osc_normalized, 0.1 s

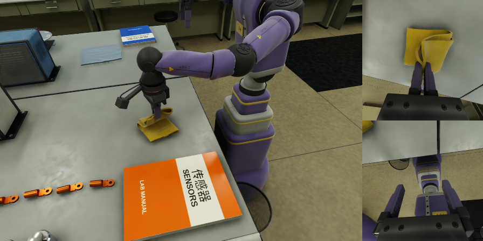R 327 23 261, 0 0 -100, 0 -100 0, 68. L 472 264 77, 1 -5 -100, 36 -93 5, 4. Camera 487 756 495, -13 -72 -68, -98 20 -3

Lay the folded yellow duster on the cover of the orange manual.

[0.000, 0.000, 0.000, 0.000, 0.000, 0.000, -1.00, -0.014, 0.031, -0.049, -0.080, -0.037, 0.000, 1.00]
